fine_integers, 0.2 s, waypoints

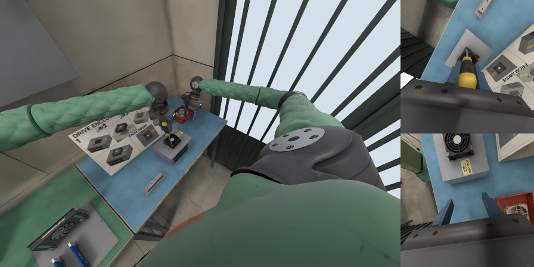R 679 -401 164, -11 41 -91, 96 28 1, 66. L 587 -199 263, 0 0 -100, 77 64 0, 29. Base. Head -38 50. Camera 125 -54 773, 50 -39 -77, -62 -79 0
67942,-40080,16436,-16578,-22226,-3853,6584,58672,-19862,26333,-13412,-28408,6,2881,0,0,0,-6641,8716

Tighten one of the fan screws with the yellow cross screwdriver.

67976,-40099,16396,-16574,-22222,-3857,6584,58515,-20017,26383,-7344,-30533,-6,0,0,-1,-1,-6637,8716
